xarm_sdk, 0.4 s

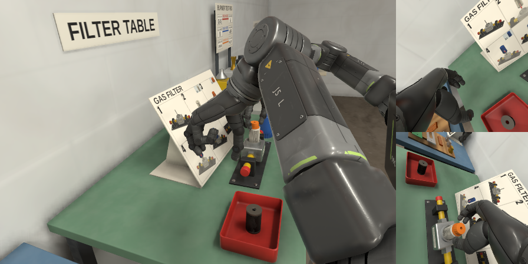R 466 -117 144, 0 0 -100, 62 79 0, 39, tips 15 20 124, 24 73 126, 6 74 125, -10 40 66, -21 39 59. L 480 215 217, 0 0 -100, -100 9 0, 60, tips 15 -10 124, 24 -84 125, 7 -84 125, -10 -40 66, -21 -39 60. Base. Camera 337 622 459, 37 -83 -42, -92 -38 -5
right.set_servo_cartesian([466.0, -116.6, 144.4, -179.9, 0.1, 141.9])
right.set_gripper_position(344)
right.move_thumb(14.6, 19.9, 124.1)
right.move_index(24.0, 73.3, 125.6)
right.move_middle(6.0, 74.1, 125.2)
right.move_ring(-9.9, 40.4, 66.2)
right.move_little(-21.0, 39.5, 59.4)
left.set_servo_cartesian([479.9, 214.9, 216.9, 179.8, 0.1, -95.1])
left.set_gripper_position(528)
left.move_thumb(15.2, -9.6, 124.2)
left.move_index(24.1, -84.2, 125.4)
left.move_middle(6.7, -84.2, 124.9)
left.move_ring(-9.7, -40.5, 65.6)
left.move_little(-21.4, -38.7, 59.6)
base.move(0.0, 0.0, 0.0)

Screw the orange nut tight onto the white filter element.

right.set_servo_cartesian([465.2, -116.1, 144.6, -179.9, 0.0, 142.1])
right.set_gripper_position(307)
right.move_thumb(14.6, 22.4, 124.1)
right.move_index(24.0, 68.8, 125.6)
right.move_middle(6.0, 70.6, 125.2)
right.move_ring(-9.9, 40.5, 66.3)
right.move_little(-20.8, 39.5, 59.5)
left.set_servo_cartesian([478.8, 215.4, 217.5, 179.8, 0.1, -95.1])
left.move_thumb(15.3, -9.7, 124.2)
left.move_index(24.1, -84.4, 125.4)
left.move_middle(6.7, -84.3, 124.9)
left.move_ring(-9.8, -40.7, 65.1)
left.move_little(-21.0, -39.2, 59.3)
base.move(0.1, 0.2, 0.0)
